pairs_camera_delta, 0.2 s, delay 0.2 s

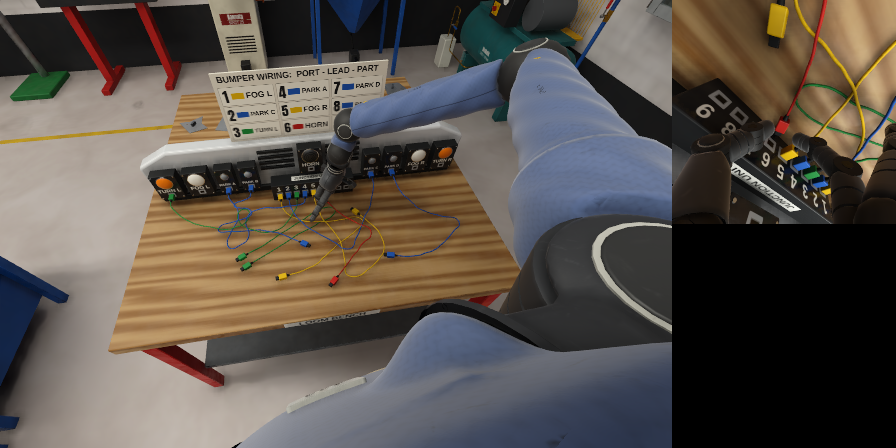R -29 -113 1136, -16 40 90, -55 72 -41, 76, tips 0 -24 176, 15 126 155, -15 22 178. Base. Head -30 53. Camera 1751, 0 -60 -80

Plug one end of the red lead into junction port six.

position x=+0 y=+3 z=+3 rotation rx=+0.0 ry=-0.2 rz=-0.1 thumb thumb_x=+0 thumb_y=-1 thumb_z=+0 middle middle_x=+0 middle_y=+0 middle_z=+0 | base forward=+0 left=+0 turn_left=+0.0
